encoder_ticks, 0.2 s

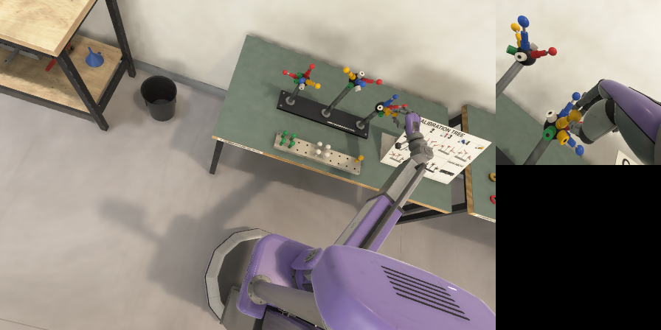R joints 28 84 218 87 -51 -90, 861 -224 1001, 66 32 -68, 64 22 73, 16, tips 14 31 122, 23 63 123, 5 61 122, -8 28 64, -17 31 56. Torso joints 629. Base. Camera -45 424 1960, 38 -7 -92, 31 -93 20
2368,3003,218,3043,1469,1028,16,14,31,122,23,63,123,5,61,122,-8,28,64,-17,31,56,629,0,0,2048

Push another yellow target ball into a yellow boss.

2366,3000,220,3045,1471,1024,1,17,61,108,21,45,117,5,47,115,-8,28,62,-16,31,57,629,0,0,2048
